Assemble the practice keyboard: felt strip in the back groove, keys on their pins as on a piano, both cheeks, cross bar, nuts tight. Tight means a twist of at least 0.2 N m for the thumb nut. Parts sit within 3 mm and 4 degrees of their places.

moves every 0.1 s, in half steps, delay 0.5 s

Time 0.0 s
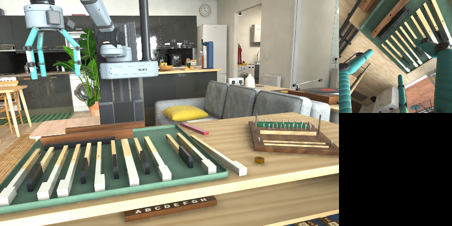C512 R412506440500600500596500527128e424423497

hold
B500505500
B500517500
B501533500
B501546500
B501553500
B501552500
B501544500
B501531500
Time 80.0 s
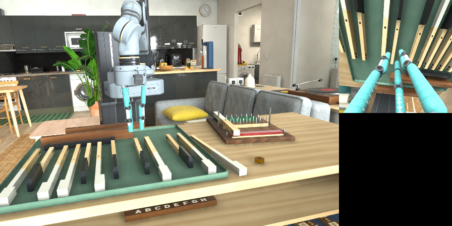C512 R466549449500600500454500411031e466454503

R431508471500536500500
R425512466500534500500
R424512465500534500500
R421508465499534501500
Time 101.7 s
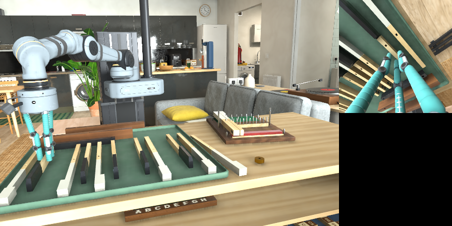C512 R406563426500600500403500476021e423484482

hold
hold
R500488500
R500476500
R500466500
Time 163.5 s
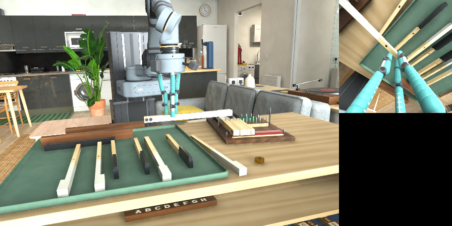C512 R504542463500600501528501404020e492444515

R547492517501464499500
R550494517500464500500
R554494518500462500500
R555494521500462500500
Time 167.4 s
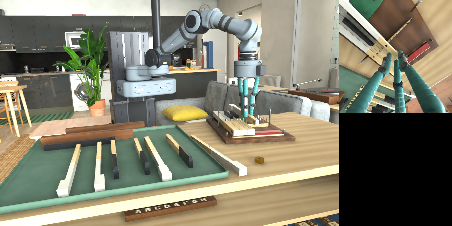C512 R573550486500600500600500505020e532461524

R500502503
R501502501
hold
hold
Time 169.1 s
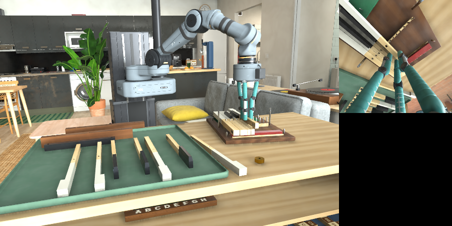C512 R573553486500600496600500505020e532459526

R500502500
R500502500
R501502501
hold
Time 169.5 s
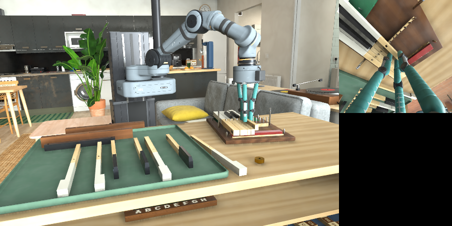C512 R573555486500600496600500505020e532460526

hold
hold
R500500500500500500514
R500500500500500500511
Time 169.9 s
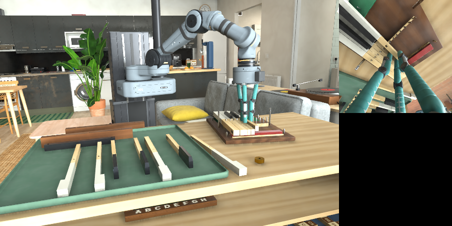C512 R573556486500600496600500505020e533460526

hold
hold
hold
hold
hold
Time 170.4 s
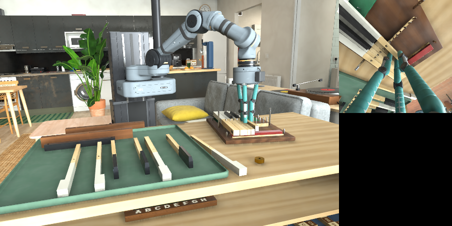C512 R573556486500600496600500506023e533460526

hold
R500496500
R499490499
R494484497500502500500
R484480493500506500500
R451480485501520501500
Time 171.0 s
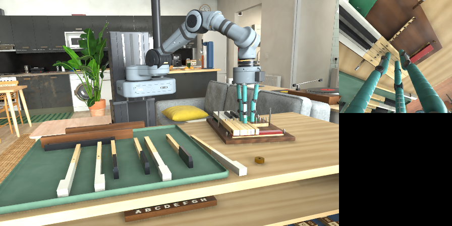C512 R573556486500600496600500505031e533460526

R420484477503532500500
R408486472504536498500
R413486473506536500500
R418488473504538501500
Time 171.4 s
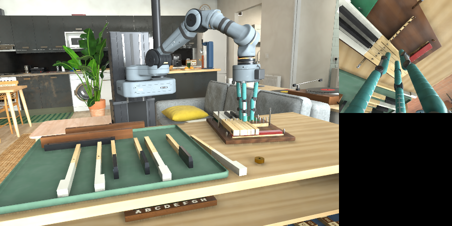C512 R572553486500600496600500503031e531458526

R423492472504538501500
R435496475503536500500
R448498479500538500500
R457500482500538503500
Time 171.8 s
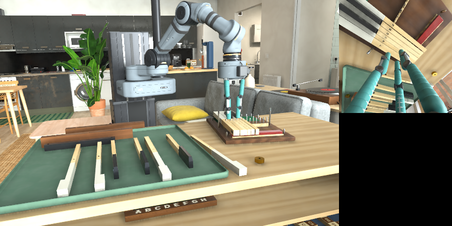C512 R556550481500600498598499481031e523452524

R457500482500538503500
R457502482500536500500
R457502482500536500500
R456502483500538500500
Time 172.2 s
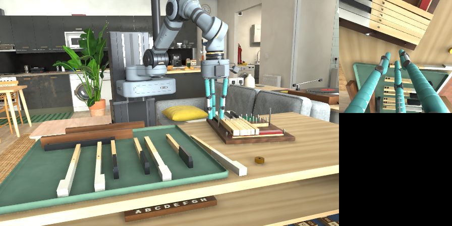C512 R540548476501600500589499454031e513448521

R457504482500538500500
R455504480500538500500
R457504479500536500500
R458502480500536500500
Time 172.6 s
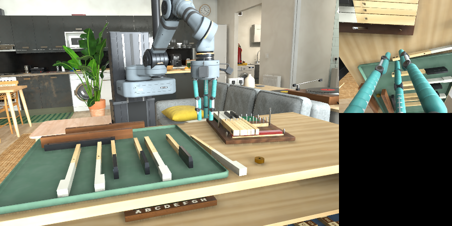C512 R529548471500600500569500428031e506447518

R458502480499538501500
R458500483500538503500
R457498485501536501500
R456500483500536500500
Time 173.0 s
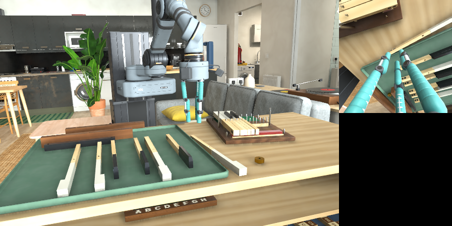C512 R521549468500600500549500413031e502447516

R458502483500538500500
R458502483500538500500
R457504482499536501500
R456504483499538501500
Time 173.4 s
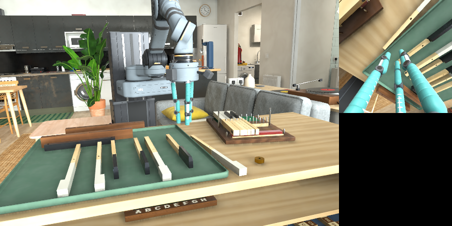C512 R511549464500600500522500402031e498447514

R456502483500538500500
R457500482500536500500
R457500482500536500500
R457500482500538500500
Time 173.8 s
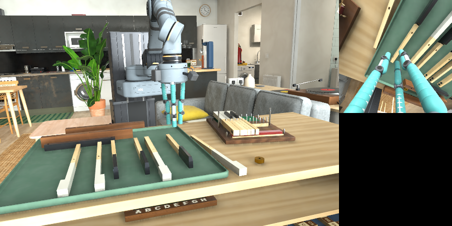C512 R501550460500600500490500400031e491448511

R457502482500538500500
R458504480500536500500
R457504479499536501500
R457502479499538501500
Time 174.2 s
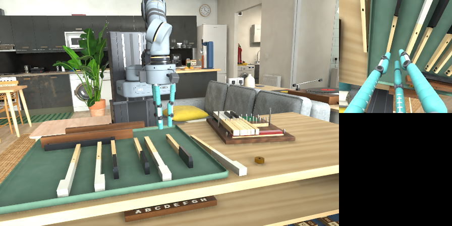C512 R491550456500600500462500407031e486449508

R458504477500538500500
R452508472500538500500
R447514469500536500500
R444512467500536500500
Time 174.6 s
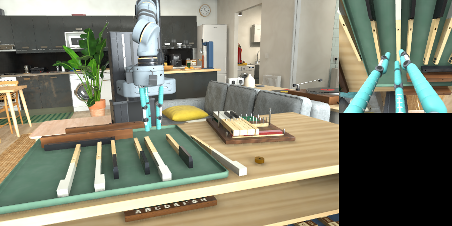C512 R483550453500600500440500420031e482451506

R442508468499538501500
R442506468499538501500
R448506471500534500500
R460512479499526499500
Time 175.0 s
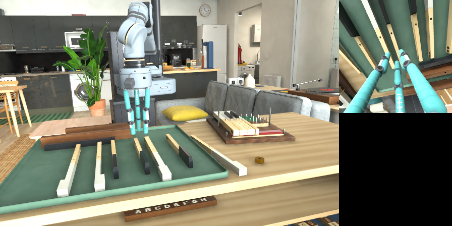C512 R471552446500600501418501443031e474456501

R477516490497516500500
R491512495
R500510497
R499506499500500500500
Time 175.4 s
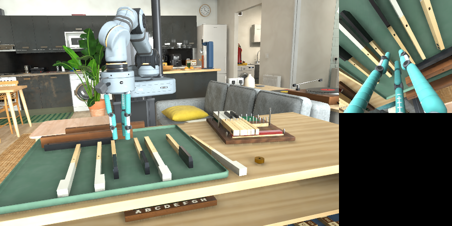C512 R458554440500600501405500468031e465463495

hold
hold
hold
hold
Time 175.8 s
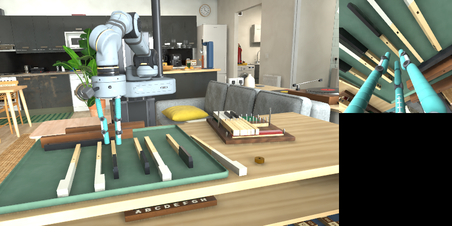C512 R455556438500600500403500475031e463465494

hold
R500504500
R500508500
R500512500
R500514500
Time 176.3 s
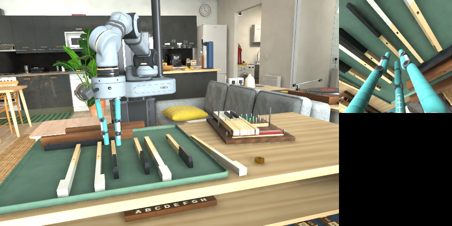C512 R455557438500600500403500475031e463465494

R500516500
R501516501
R501514501
R500512500
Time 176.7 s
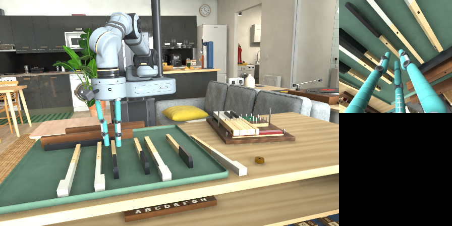C512 R455558438500600500403500475031e463466494

R500508500
R500504500
hold
hold
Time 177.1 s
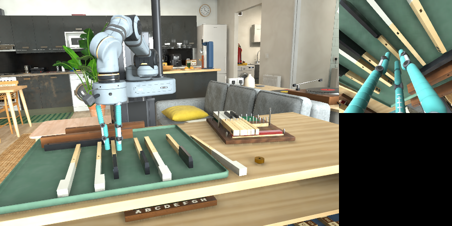C512 R455561439500600500403500475031e463467493

R500500500500500500482
hold
hold
hold
hold
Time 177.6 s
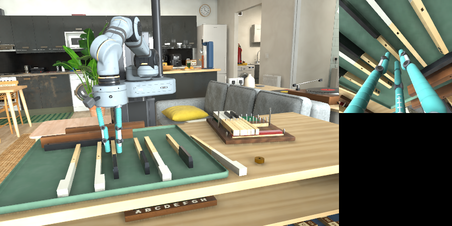C512 R455563439500600500403500475031e463468493

hold
hold
R500500500500500500490
hold
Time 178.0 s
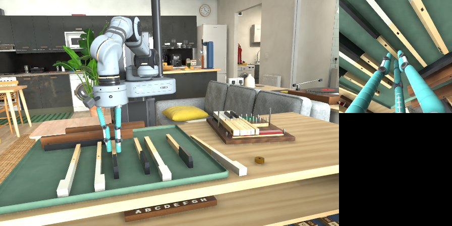C512 R455563439500600500403500475021e463468493

hold
hold
hold
R501490501
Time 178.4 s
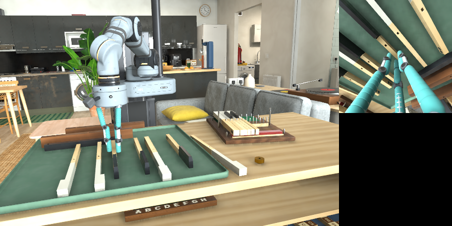C512 R455563439500600500403500475020e463468493

R501480501
R500466500
R503460500500496500500
R514466508501486501500
R529474519501476501500
R543478524500468500500
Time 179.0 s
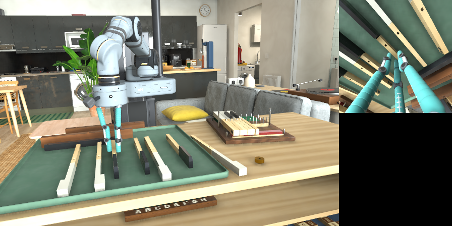C512 R455562439500600500403500476020e464468493

R549478529500464500500
R549478529500464500500
R548478528501464501500
R549480527501462501500
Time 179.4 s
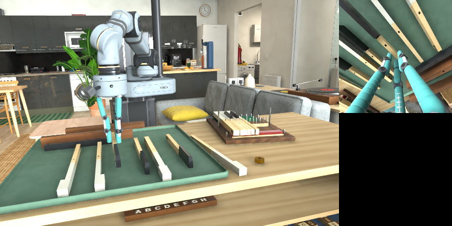C512 R457554440500600500405500468020e466462496

R549482527501462499500
R548482525501464499500
R543484524500464500500
R543490521501462501500
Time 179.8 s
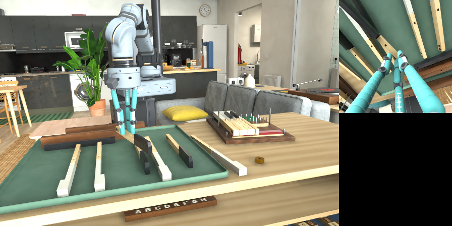C512 R468549446500600499417499444020e473454502

R540494518503462500500
R540496516501464499500
R540498516500464500500
R542496517500464500500
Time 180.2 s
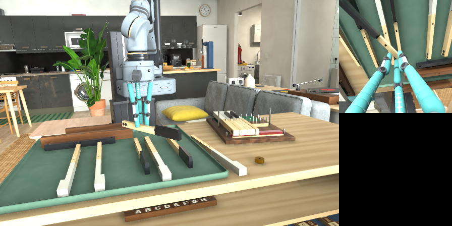C512 R478545451500600500436499423020e479449507

R542496517500464500500
R539494517500464500500
R539494520501462499500
R543496515501462499500
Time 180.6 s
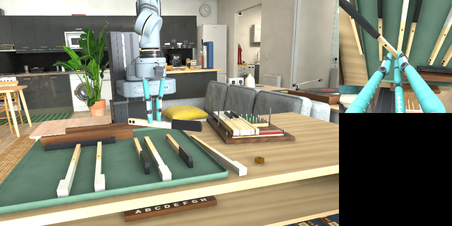C512 R487544455500600500460500408020e484447509

R543496513500464500500
R542496514500464500500
R540496516500464500500
R540494516501462499500
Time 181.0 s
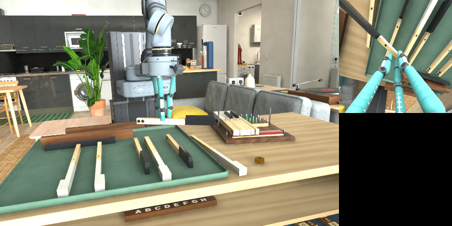C512 R496543458499600500488500401020e489445512

R539494517501462499500
R539494517499464499500
R540496516499464499500
R539494514500464500500
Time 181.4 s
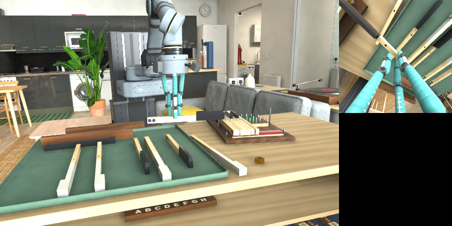C512 R506542461499600500516500401020e494445514

R537496516500462500500
R537496516500464500500
R539496517501464499500
R540496516501462499500
